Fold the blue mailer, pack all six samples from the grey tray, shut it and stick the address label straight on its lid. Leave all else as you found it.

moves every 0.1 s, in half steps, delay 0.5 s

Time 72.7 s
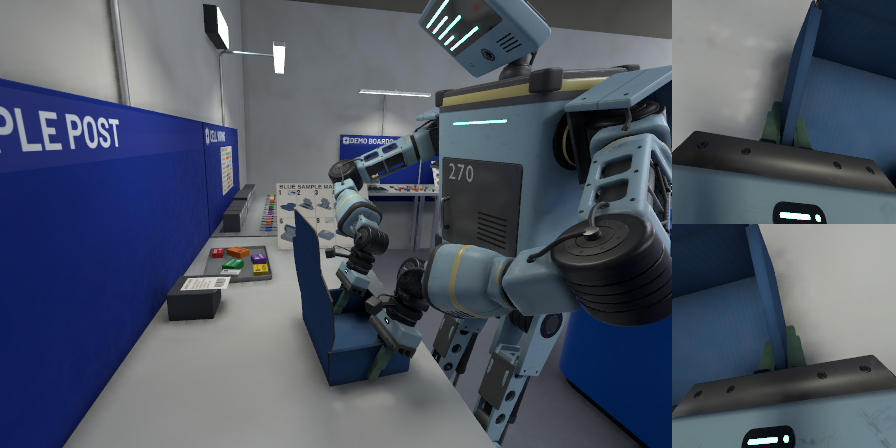C514 R503611449458590487470500595009e508529524 L520611388459590486469500595010e578530335

R498504498500500500519 L498502500500502504519
hold
hold
hold
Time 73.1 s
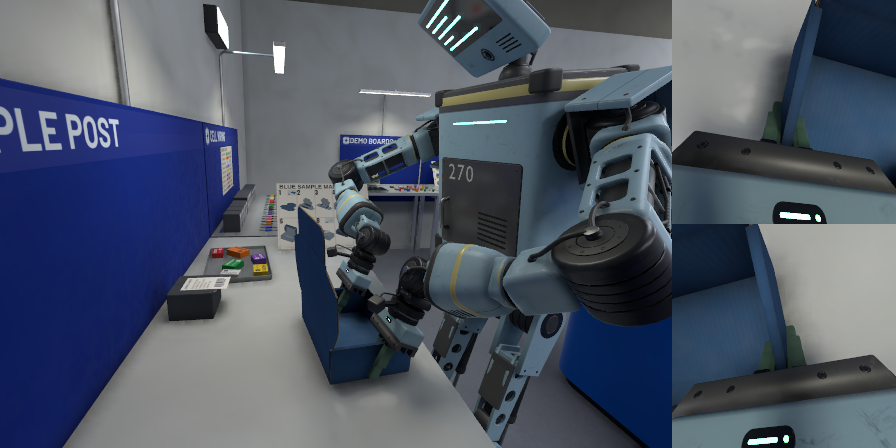C514 R503611449456589486469500595009e508529524 L520611388457589485469501595009e578530335

R502482500502500496500 L504478500502500496500
R508434502506500486500e482456506 L510426502504500484500
R512390502507500480500e474428513 L514382500507500476500
R516378508507500476500e478422519 L526374491509500470505
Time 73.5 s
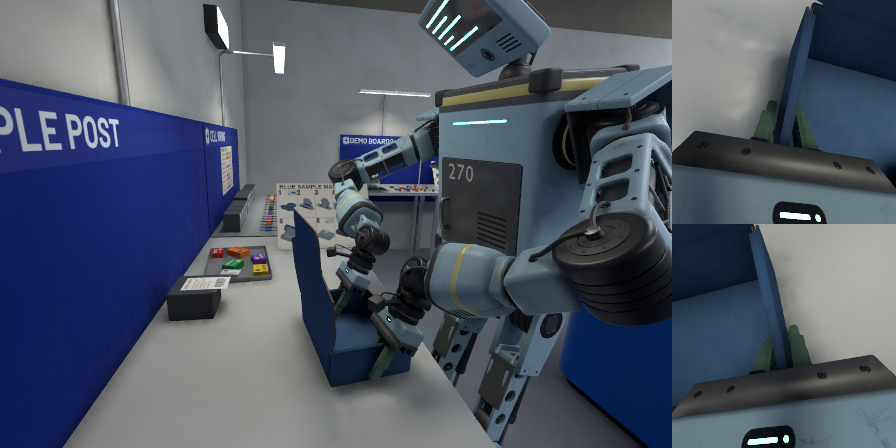C514 R503610448457589486469500595028e508528524 L520611388456589486469500595028e579530335

R515400534505496478527e489434542 L543400467507500474500
R508442576504488486500e506450586 L562444430
R505480610502482494500e527466619 L579480402500498496497
R501498624500480500500e548474635 L585494390
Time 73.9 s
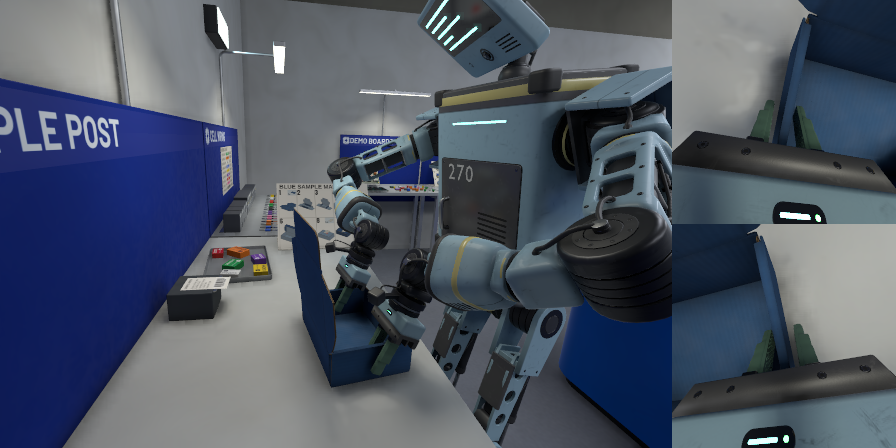C514 R503604449461591488469499595028e507524525 L521603388460591487469500595028e578526333

R499504624498480502500e564476634 L583498390
R499508624498480502500e578476630 L583502392
R499508624498480502500e591474622 L566500412
R499508624498480502500 L533500455
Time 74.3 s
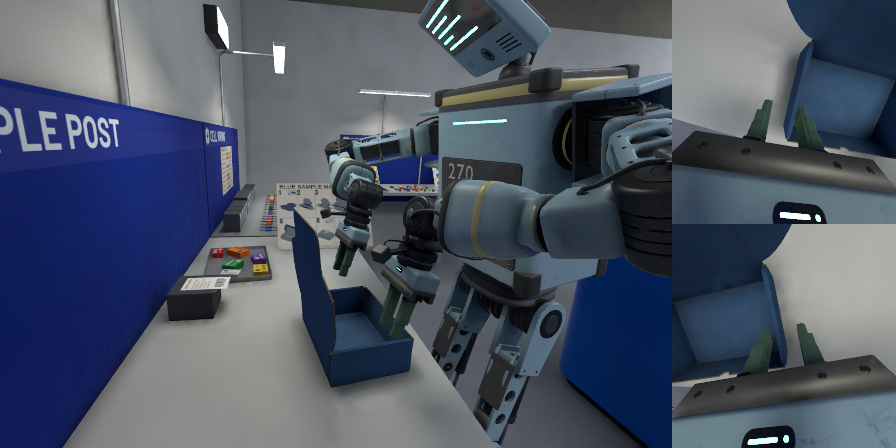C514 R506583460475596490463500593050e506508543 L532582378475597492469500595033e592510320

R497508624498480502500
R497510624498480502500 L500502500
R497510624500480502500
R499508624500480504500
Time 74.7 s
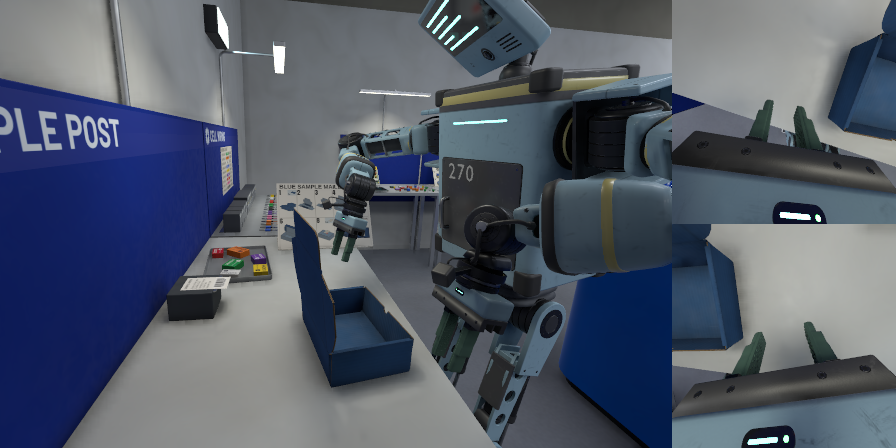C514 R505584484475596485451501587055e518504565 L548581357475596492468500595030e615504313

R499506624498480504500
R497506624498480504500e591482526
R497508626500480504500e579486518
R497508624500480504500e560488510
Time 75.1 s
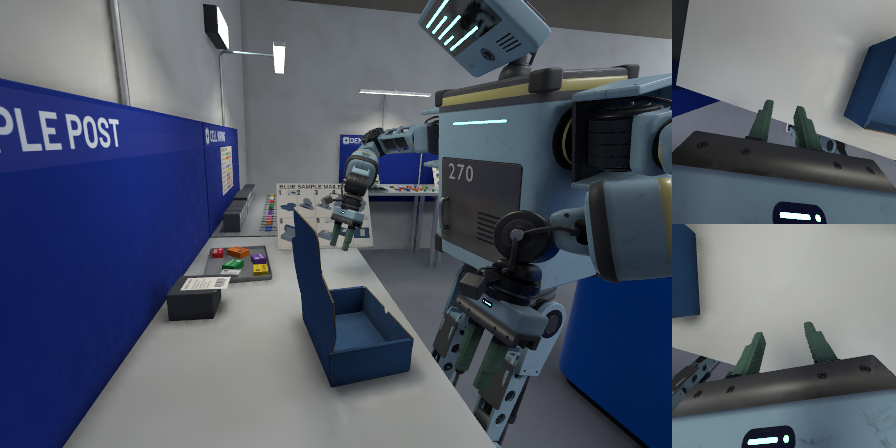C514 R505585511476595479438502578055e543499587 L552581351475597492468500595030e623502312

R499506624498478502500e548492507
R499508624498478502500e532502503
R499504600498484504500
R501504550500492502500
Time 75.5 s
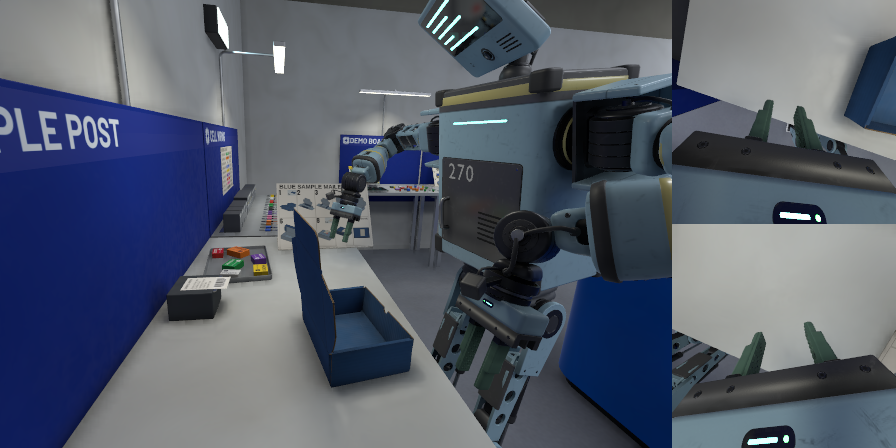C514 R505587541478594474426501567055e569493597 L552581351475597492468500595030e623502312

hold
R500500498502498500500
R500500498
hold
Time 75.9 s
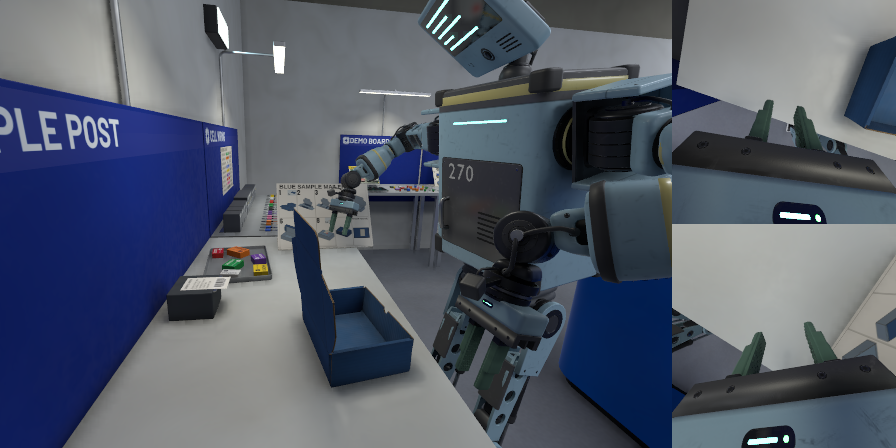C514 R504588565480593470418501557055e577493598 L552581351475597492468500595030e623502312

B500499502
B498496509
B495492520
B493487531
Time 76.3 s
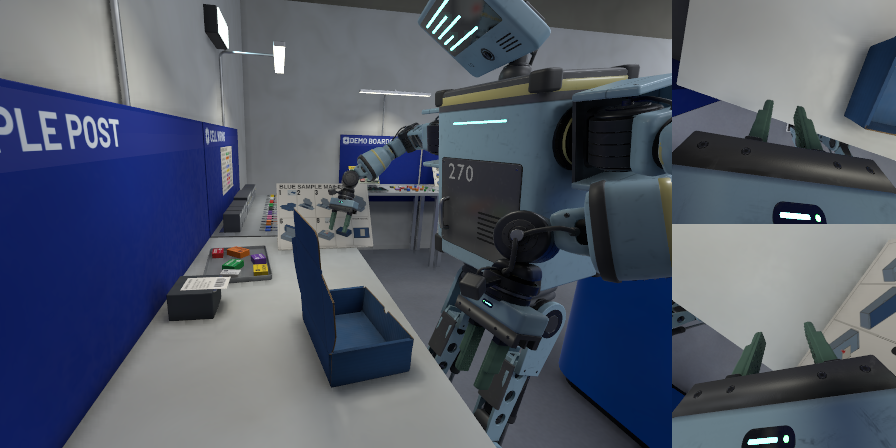C514 R504589571480593469415500553055e578493598 L552581351475597492468500595030e623502312

B491482541
B489478551
B488475559
B487472566
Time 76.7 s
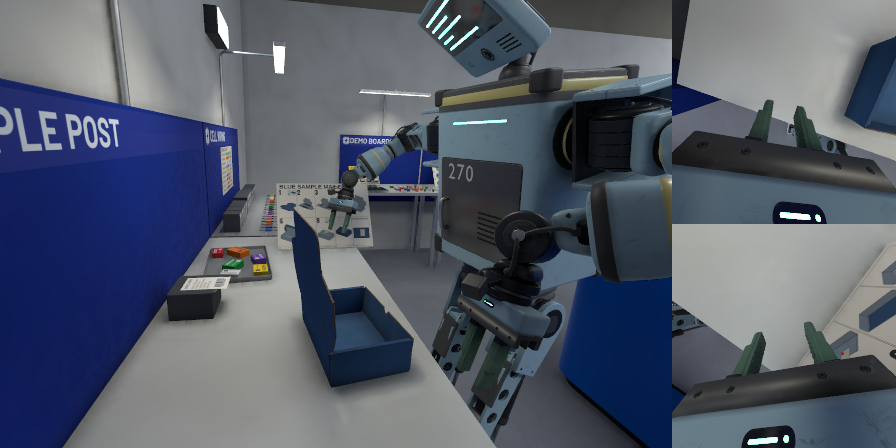C514 R502589570481593469414500552055e574493599 L554582351475597491466500594030e627502314

B486470571
B485468575
B485467577
B485466578
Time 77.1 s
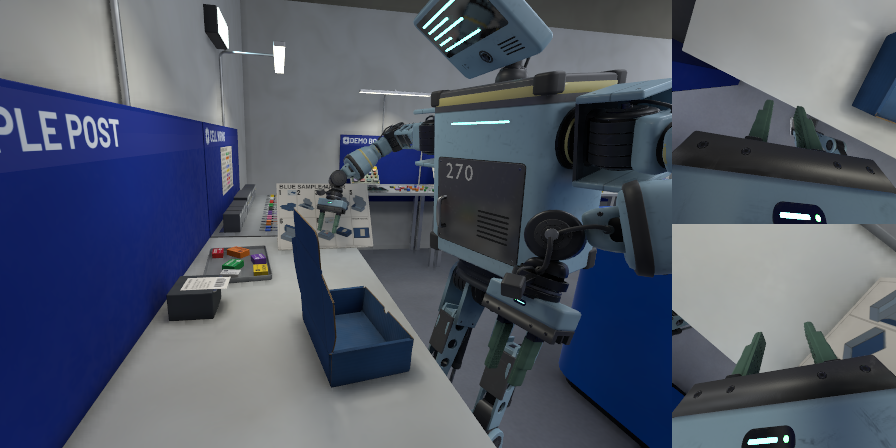C514 R489589565485593466408500539055e554493603 L570581355477597488454500589030e649502330

B485467577
B485468575
B486470571
B487472565
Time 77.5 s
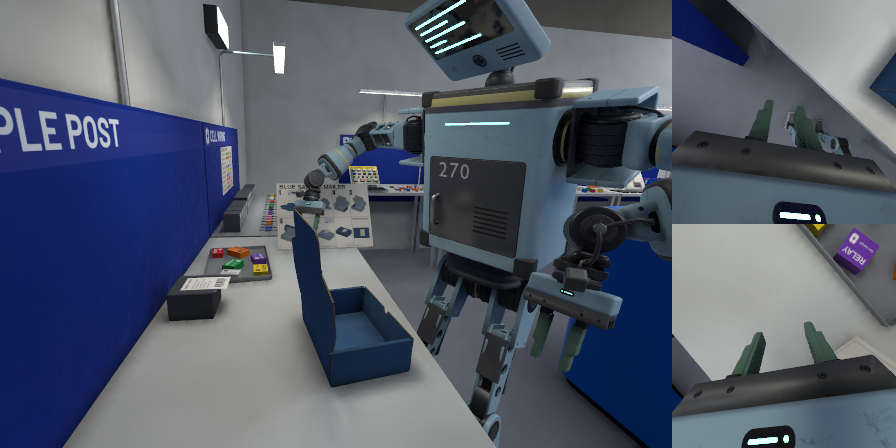C514 R469589552493593464402500518055e523493603 L594581364480597483436500577030e677502358

B488476557
B490479549
B492483540
B494488530
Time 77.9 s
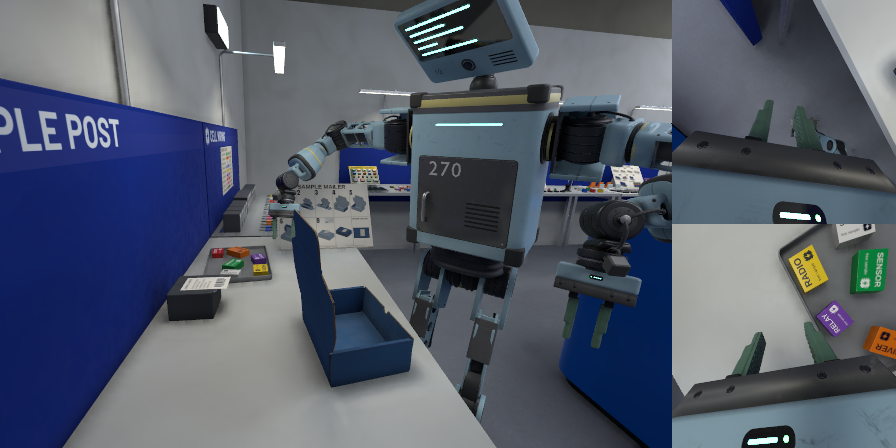C514 R451589534502593463400500495055e492493596 L616581380484597479420500560030e698502393

B496492519
B498496509
hold
hold
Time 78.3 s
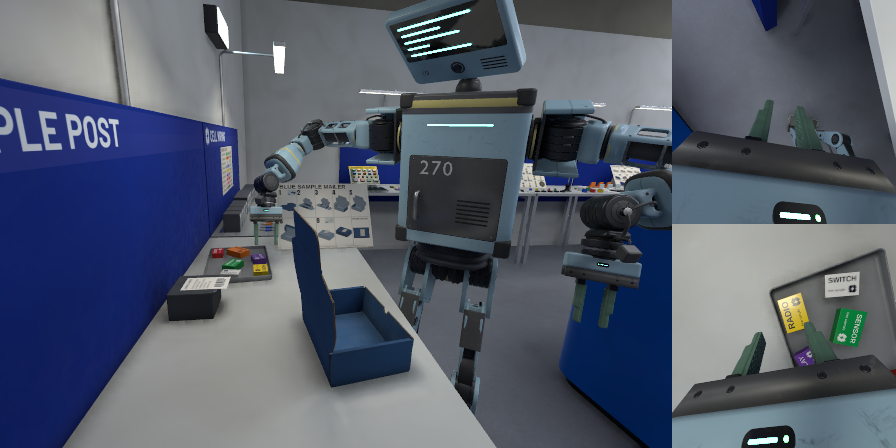C514 R441589520507593464402500480055e477493589 L628581393488596477412500547030e706502414

R503540503500498500504
R503580509
R501582507500498500497
R500562503
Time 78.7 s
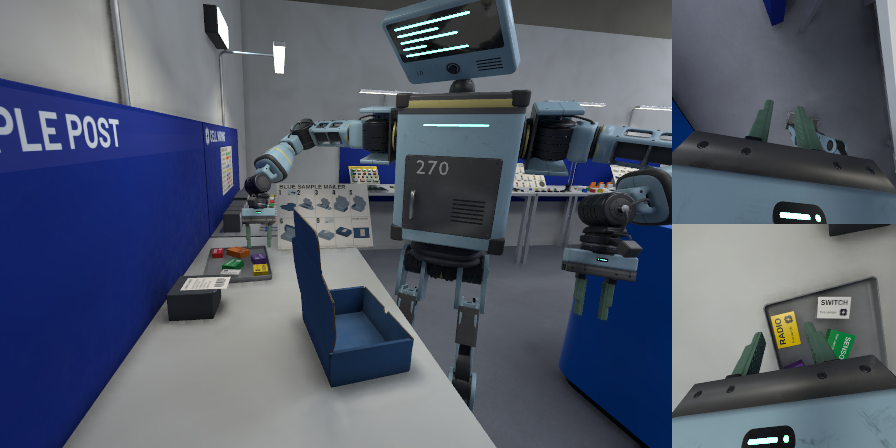C514 R438589513510593465404500474055e469493585 L632581399489597476409500541030e709502425

R500542500e478502463
R500528500
R500516500
R500510500499500501496
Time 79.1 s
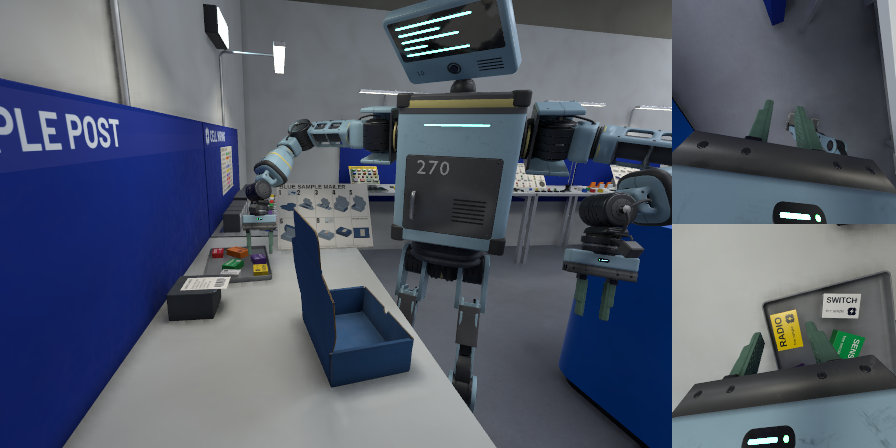C514 R439600514510593465404500473059e464495579 L633581399489597476409500541030e709502424

hold
R497510500501500501496
hold
R497508500500500503496
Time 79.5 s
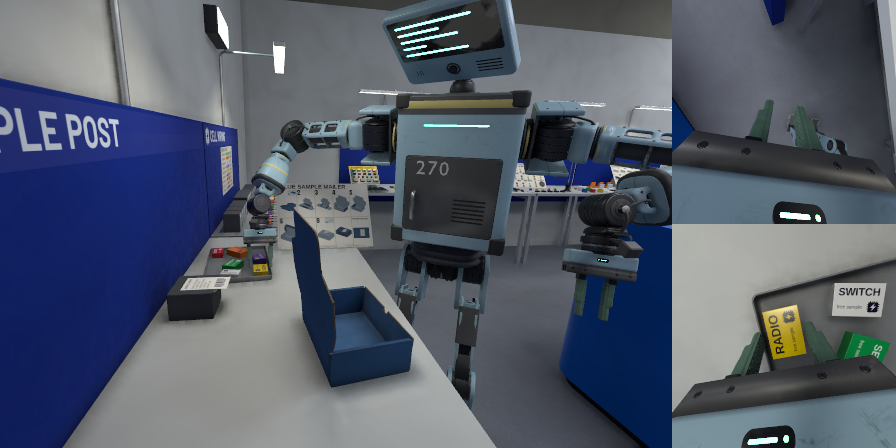C514 R439607514511593464404501473056e461496574 L633582399489597476409500541030e709502424

hold
hold
R497508500500500503496
hold
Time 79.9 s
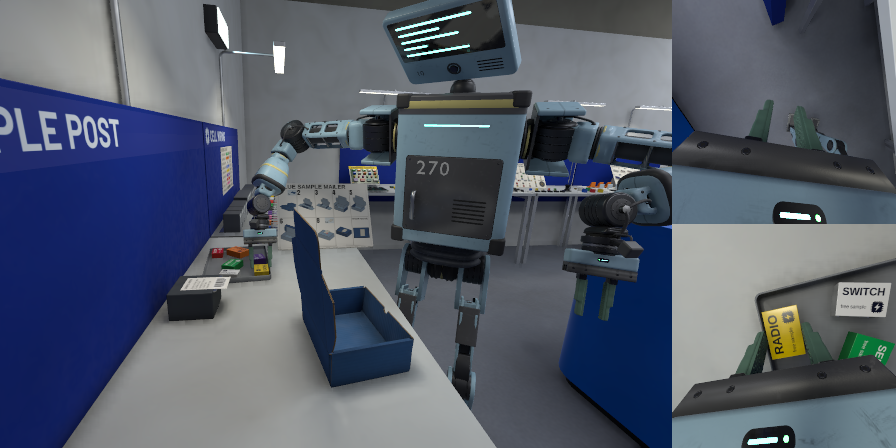C514 R439607514511593464404501472049e461496573 L633582399489597476409500541030e709502424

hold
R497490500
R499464499
R514424492497500500506
R531402489499502499500
R548426481500512500500
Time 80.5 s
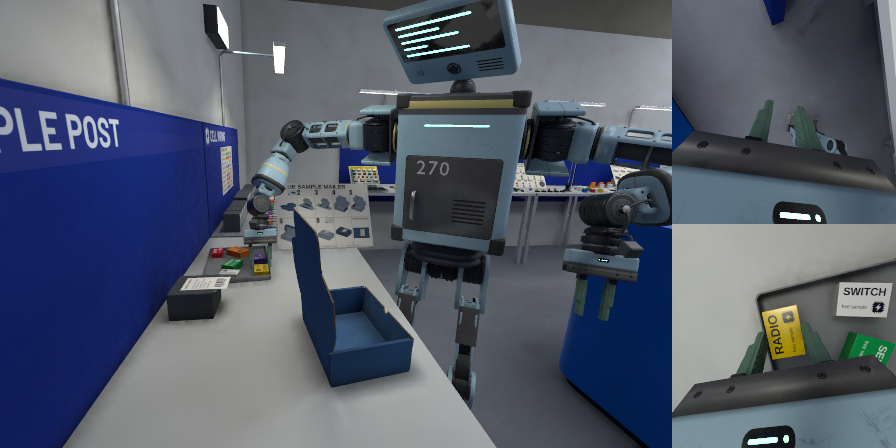C514 R439607514511593465404501472047e461496573 L633581399489597476409500541030e709502424

R561464471500524500500
R568484467499528499500
R573488466500526497500
R578492466500526497500
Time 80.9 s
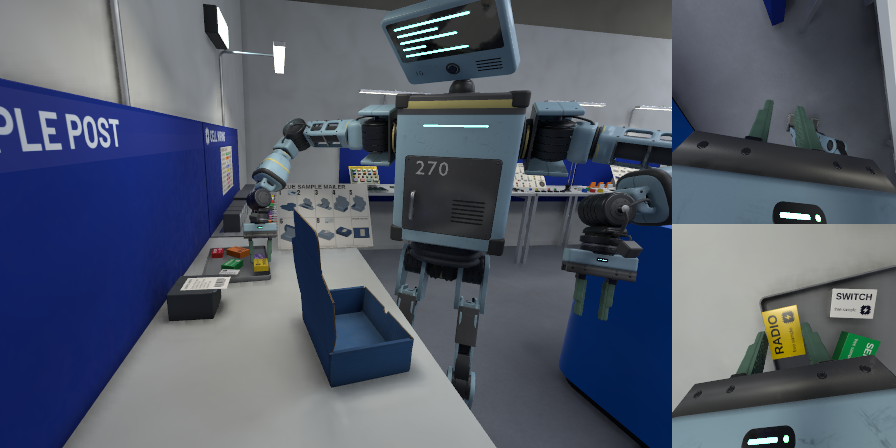C514 R441596513510593464404500473047e467491582 L632581399489597476409500541030e709502424

R578496466499524499500
R577496456499524499500
R576496437500526497500
R567496420501530499500
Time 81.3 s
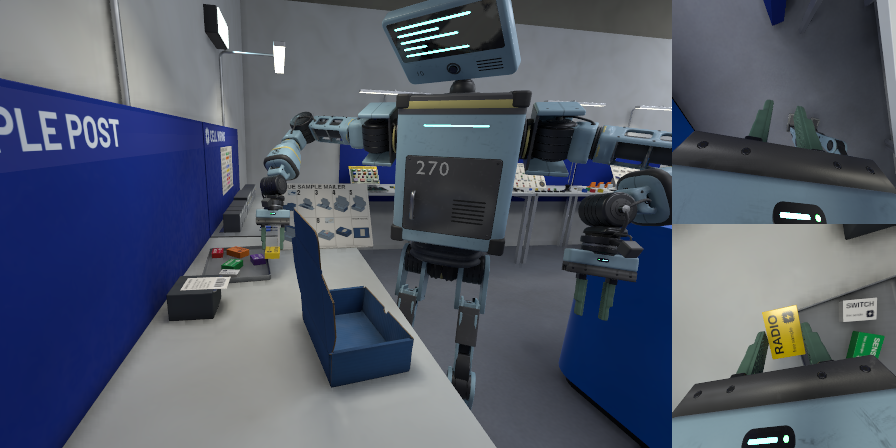C514 R454588508504593463401500489047e468486584 L632581399489597476409500541030e709502424

R552496404500538500500
R539498394500544500500
R545500392500544500500
R555500393500542500500e468534324
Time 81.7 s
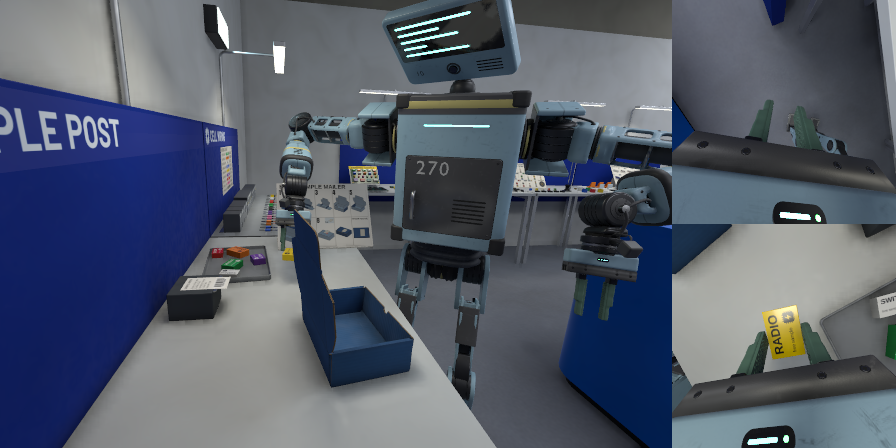C514 R469587501498593463400500505047e467489582 L633581399489597476409500541030e709502424

R554500389499540499500
R545498380499538499500
R542500377501538499500
R541498376500540500500e543522349
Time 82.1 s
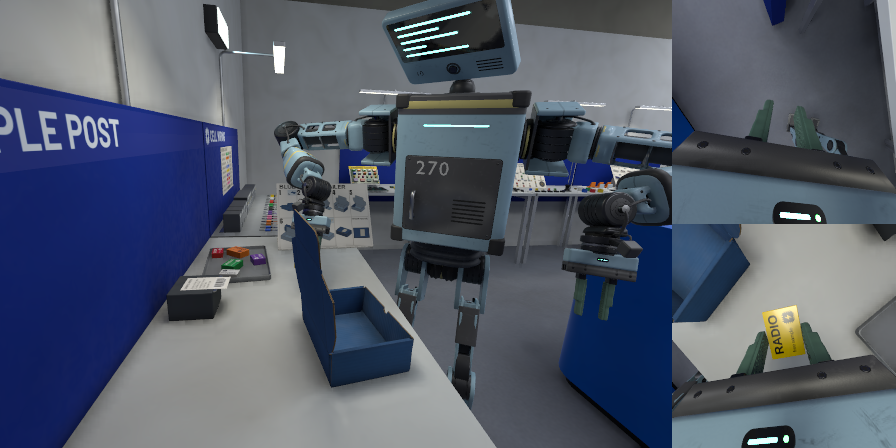C514 R482586478486593465407500536047e452501551 L632581399489597476409500541030e709502424

R542498377499540499500e554518361
R541498379499538499500e564518373
R541500379500538500500e575520385
R541496379499538501500e585518392
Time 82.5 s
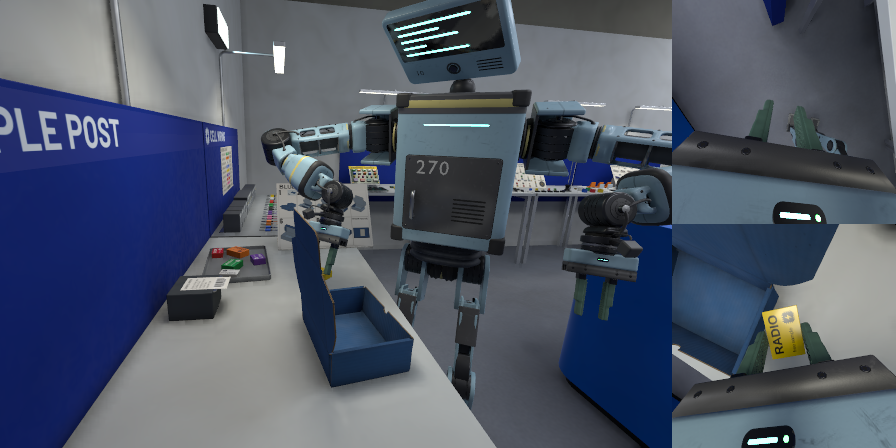C514 R492586456478593470419500559047e452506522 L632581399489597476409500541030e709502424

R540498383497536500500e590514403
R538502390499534499500
R526498424497524500500
R510500470
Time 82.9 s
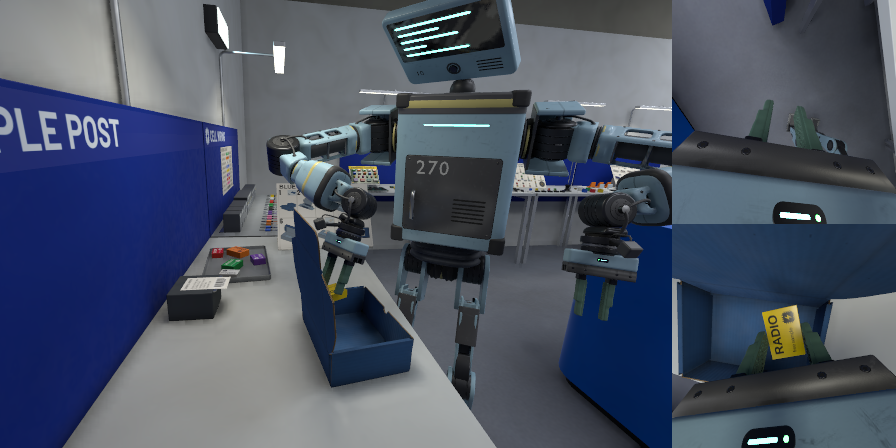C514 R502587426469593480443499582047e468512485 L633582399489597476409500541030e709502424

hold
R496500501
hold
R497528503
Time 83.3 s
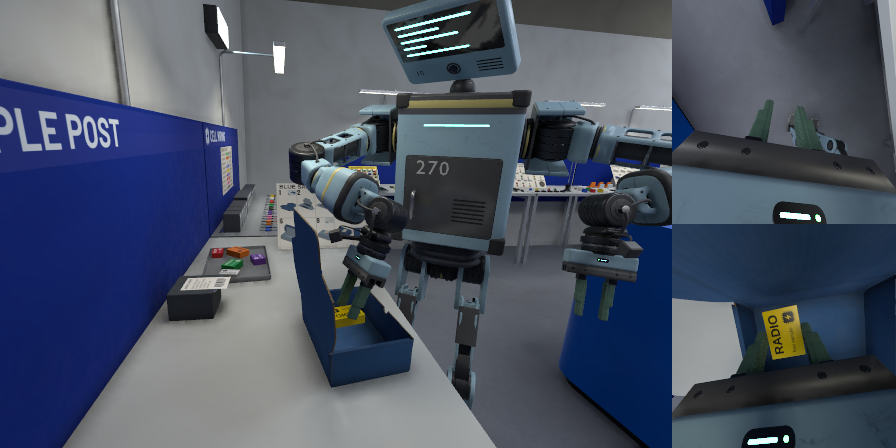C514 R511586401465593489468500595047e487514467 L633581399489597476409500541030e709502424

R494564508
R494582508501498501500
R497578503e523536500
R500560500e518524499
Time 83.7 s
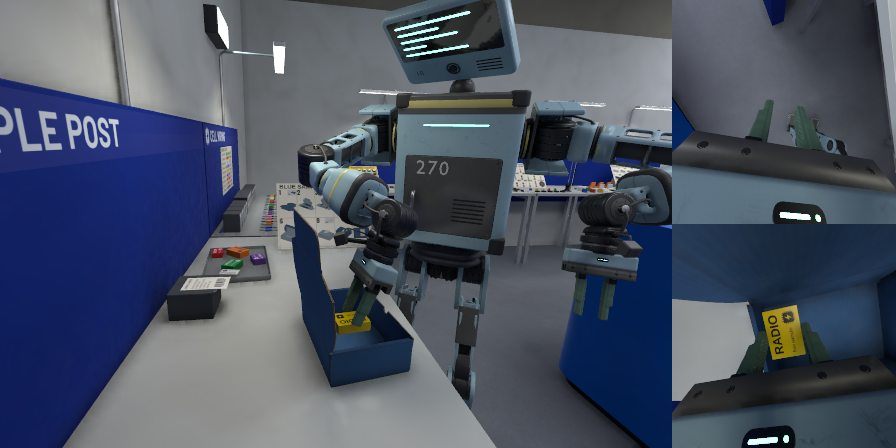C514 R511586400464593488469501595047e487514467 L632581399489597476409500541030e709502424

R500538500
R499522501
R499518501500500500514
R500514500500500500509
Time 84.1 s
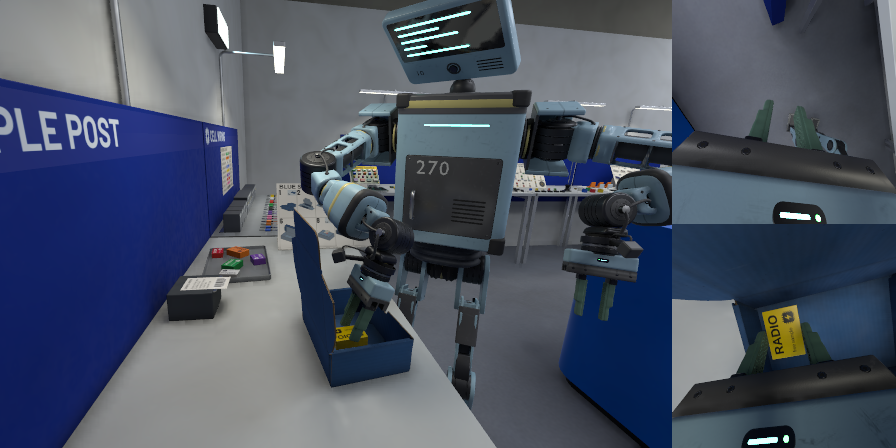C514 R510597401464593489469500595047e489521468 L632581399489597476409500541030e709502424

hold
hold
hold
hold
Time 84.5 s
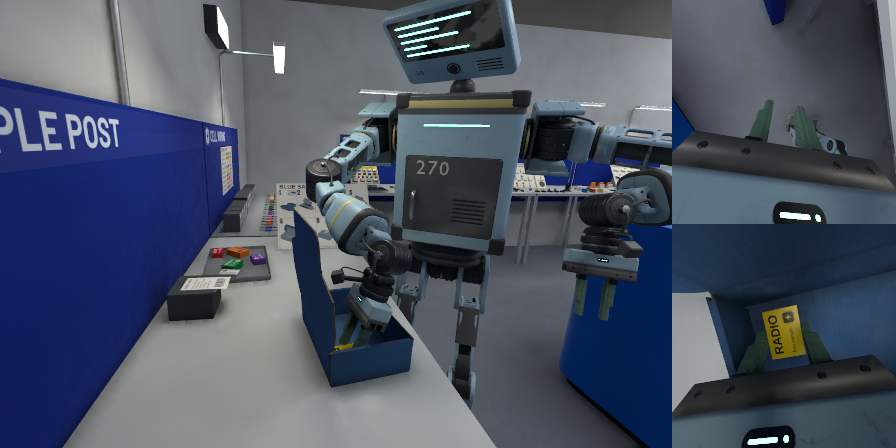C514 R510607401464593489469500595048e492525468 L632581399489597476409500541030e709502424

hold
R500470500
R500436500
R500402500e467448501
R497390511501502499496e460440505
R485412548e440452530
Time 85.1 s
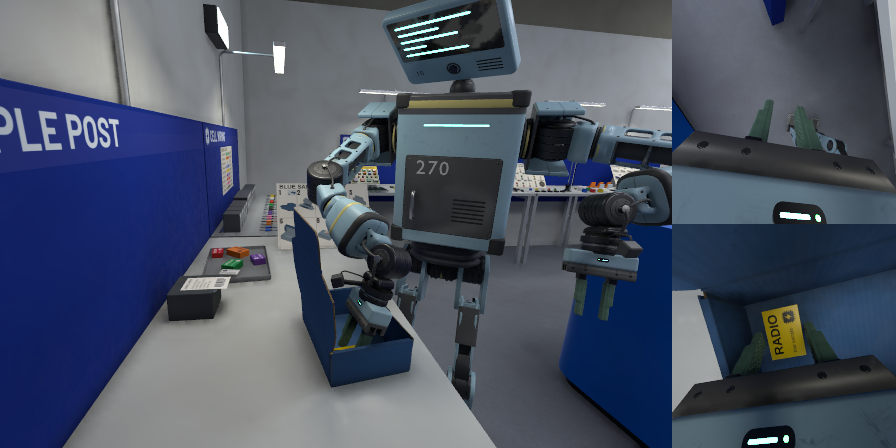C514 R510609401464593489469500595056e493526468 L632581399489597476409500541030e709502424

R471450590501504496496e423472558
R459480615501508496496e417486578
R456494624501508496495e421492588
R457504628503506497500e428496595
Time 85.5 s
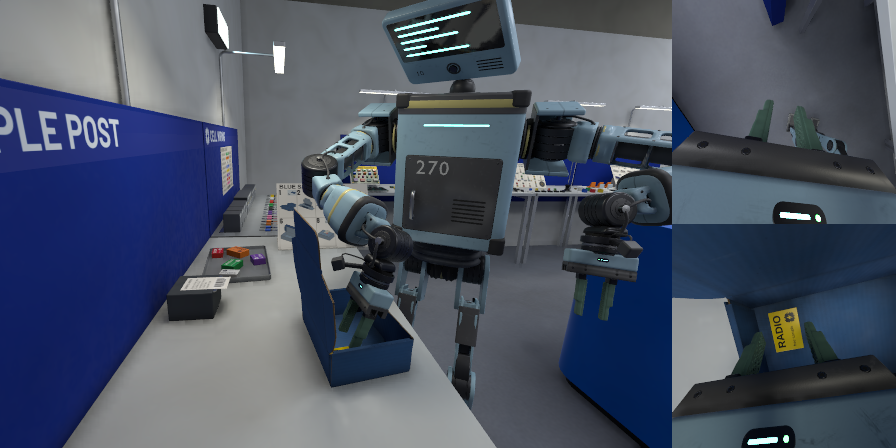C514 R510596401464593488468500595056e488520468 L632581399489597476409500541030e709502424

R456504627503508497500e437494601
R456504627503508497500e444492605
R456504627501506496500e451488613
R457504628501506496500
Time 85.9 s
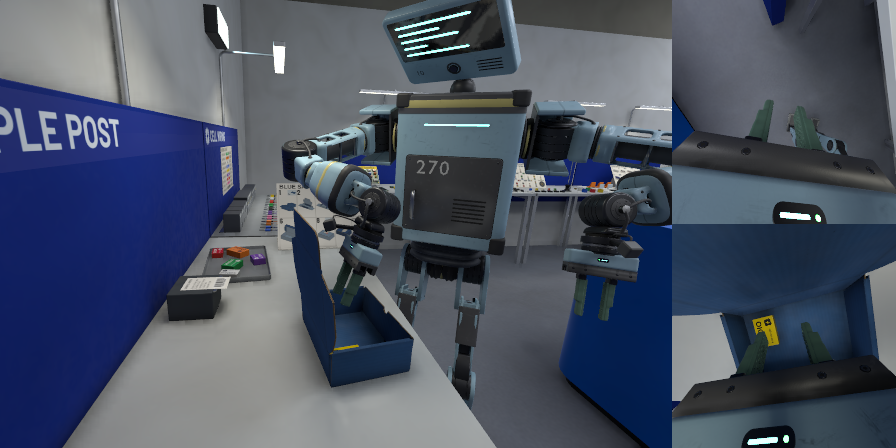C514 R503583421466593489472501596044e469512484 L632581399489597476409500541030e709502424

R455502625503508497500
R448504621503508497500
R436506612501508496500
R417510595501508496500
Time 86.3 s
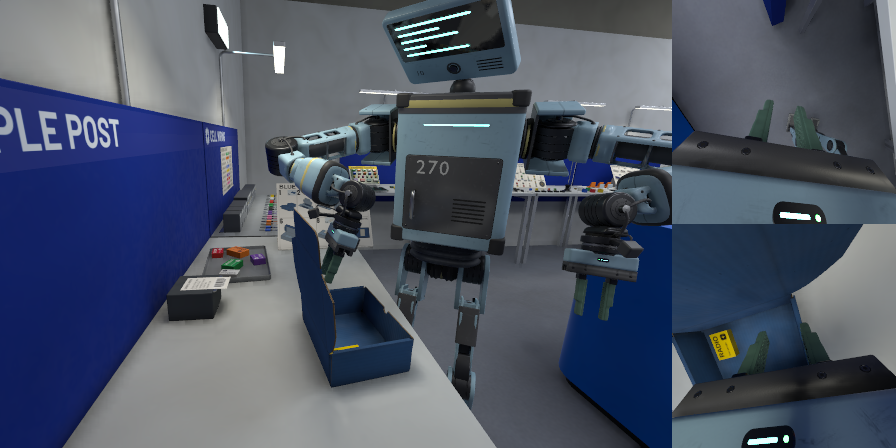C514 R495583444467594491476501597044e459510501 L633581399489597476409500541030e709502424

R399514577500506497500
R386518558500506497500
R381520544501506496500
R378520538503506497500
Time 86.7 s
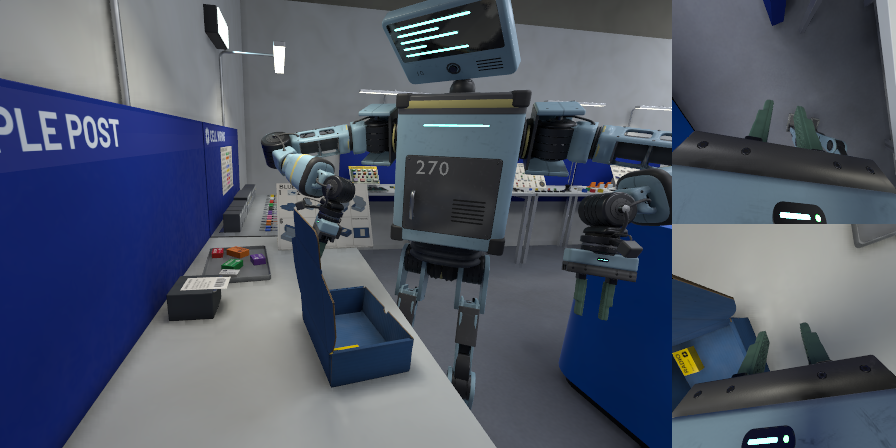C514 R483583474470595494482501598044e451505538 L632581399489597476409500541030e709502424

R377520537501508499500
R377518537500508497500
R377518537500506497500
R377520537499506499500
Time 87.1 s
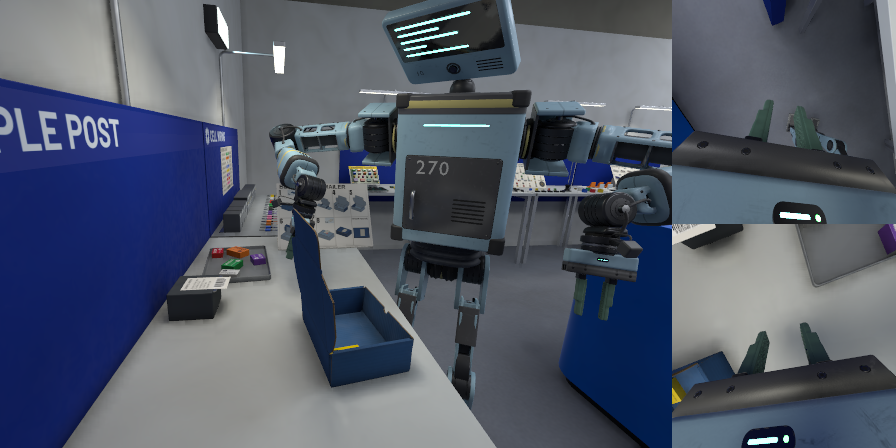C514 R460587490472596496487501599044e455498559 L633581399489597476409500541030e709502424

R385518534499506499500
R429510522
hold
R500500497501500501500
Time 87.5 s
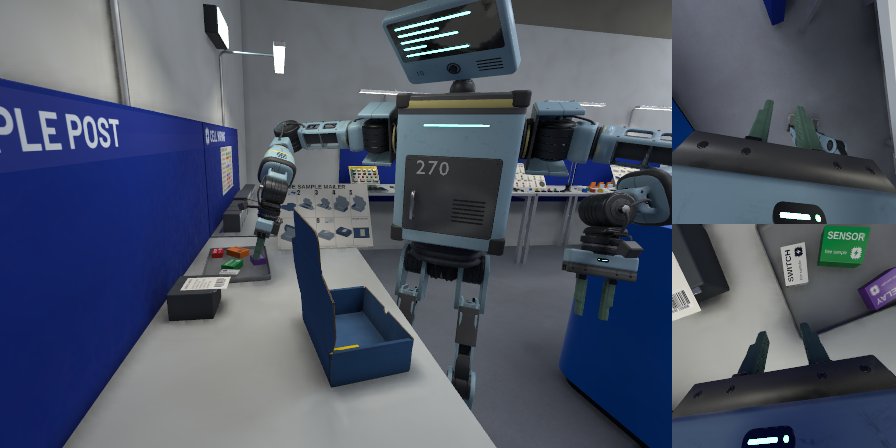C514 R437591497474597498491500600044e456496563 L633581399489597476409500541030e709502424

R501498499
hold
hold
hold
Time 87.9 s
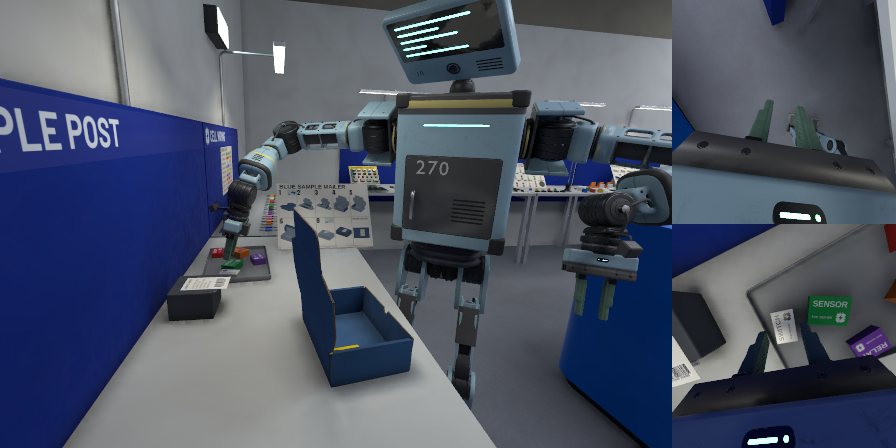C514 R414595504476597498495500600044e456497562 L632581399489597476409500541030e709502424

R496528496500502500500
R492552491
R494562494500502500500
R496556499
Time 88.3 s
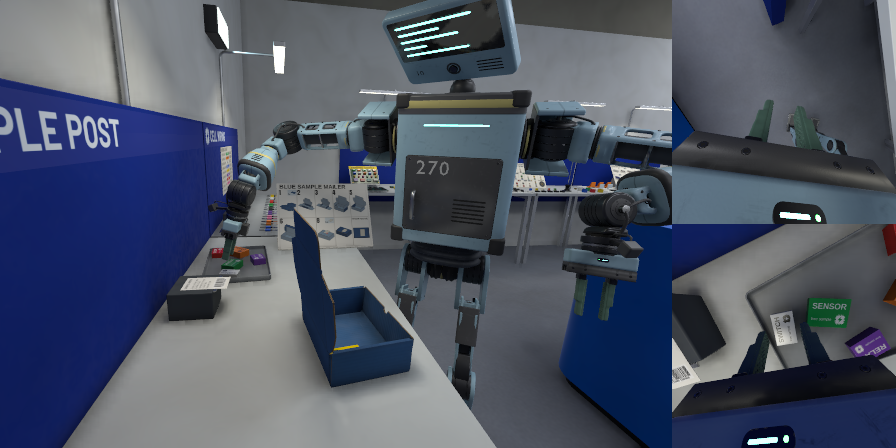C514 R414594504476597499495500600044e455497562 L632581399489597476409500541030e709502424

R500544500
R500530500
R501514501
R500504500
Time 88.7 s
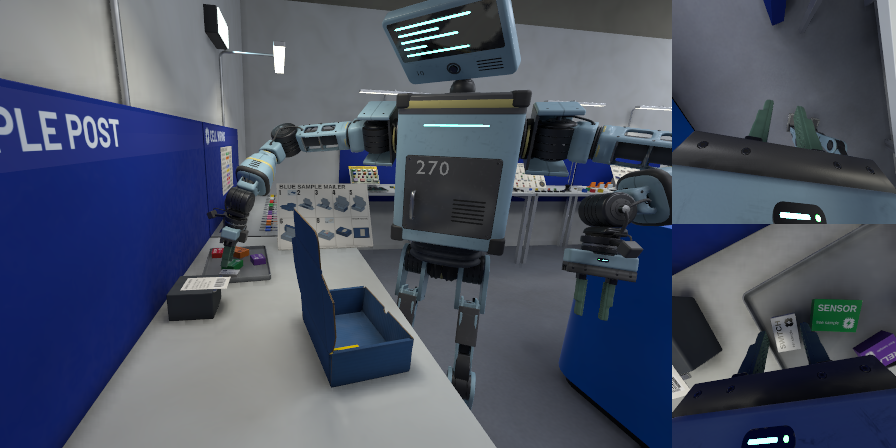C514 R413603502476597499497500600044e454501556 L632581399489597476409500541030e709502424

R500500500
R500500500500500500496
hold
hold
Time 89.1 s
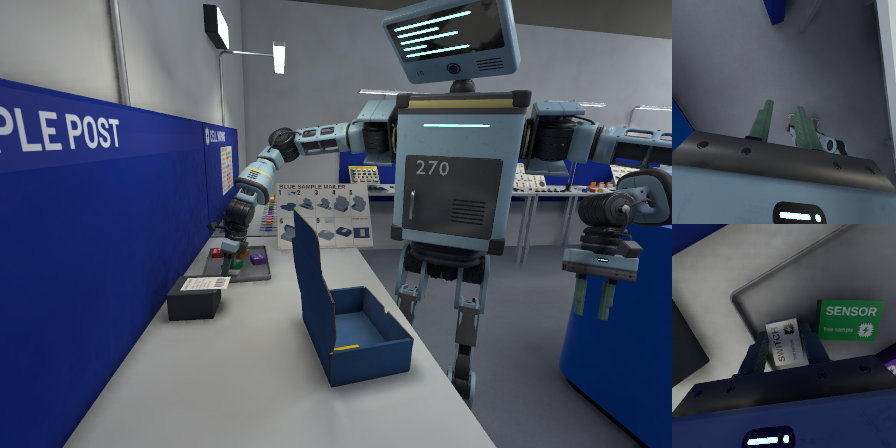C514 R413610503476597499497500600044e453504553 L632581399489597476409500541030e709502424

R500500500500500500496
hold
R500500500500500500496
hold
hold
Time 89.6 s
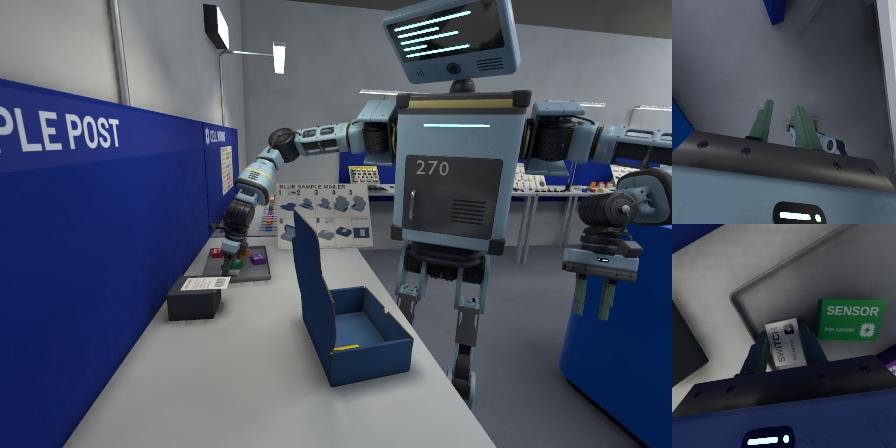C514 R413610502476597499497500600040e453504553 L632581399489597476409500541030e709502424

R500480500
R503456500
R509422497
R524400493
R562418478501498499500
R598454463501494499500
R615480455500492500500
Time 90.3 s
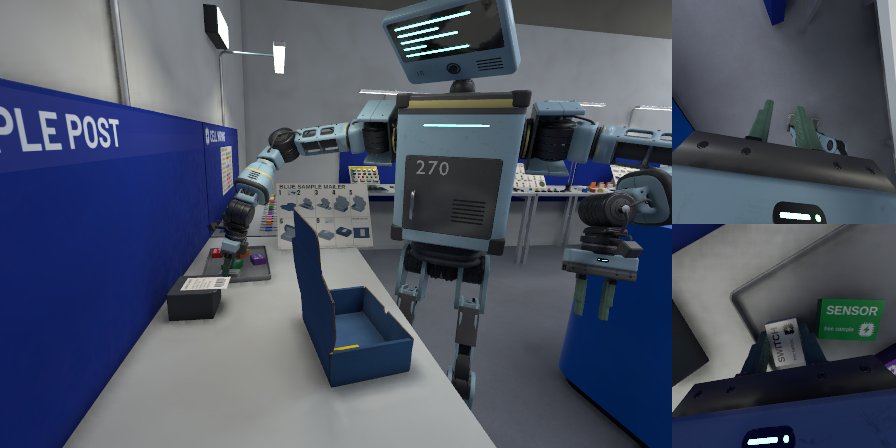C514 R413607503476597499497500600039e454502555 L632581399489597476409500541030e709502424

R621492455500494500500
R624496455500494497500
R621496455500492497500
R621498455501492499500
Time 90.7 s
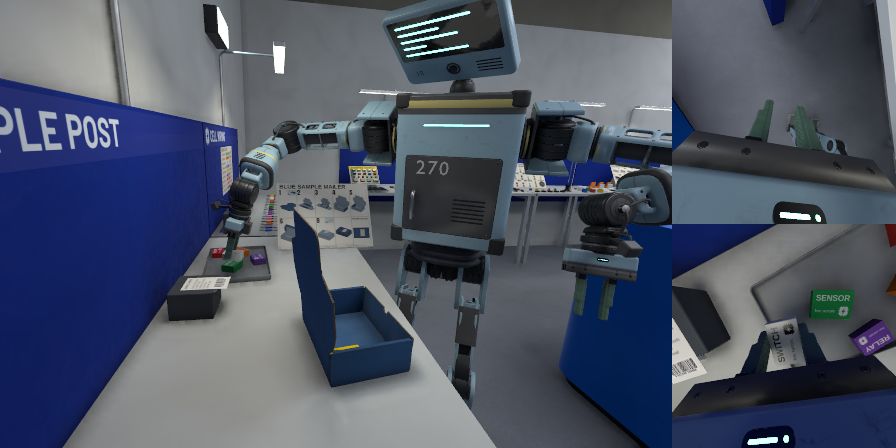C514 R420591500476597499496500600039e456496562 L632581399489597476409500541030e709502424

R622498453500494500500e485528433
R619496450500494500500
R614494442500492500500
R603498428501492499500
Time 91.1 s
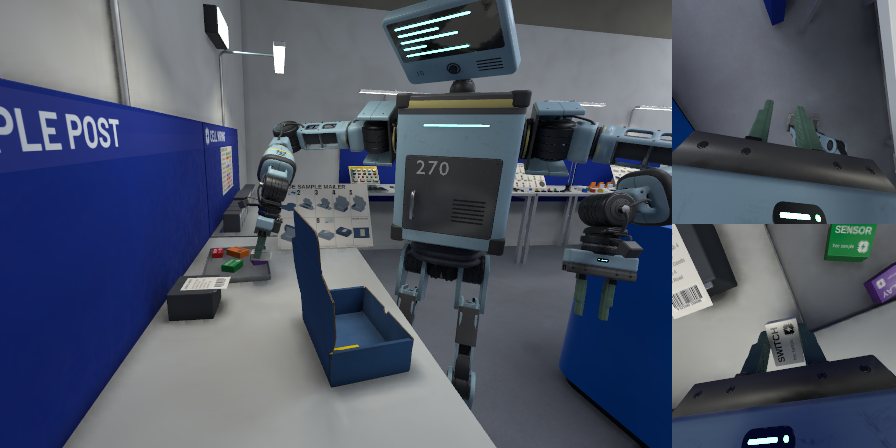C514 R449587490476597498490500600039e454499558 L632581399489597476409500541030e709502424

R592500411501494499500e509542371
R579500398500494500500e519534367
R568498392500492500500e530528373
R562500389499492499500e540526380
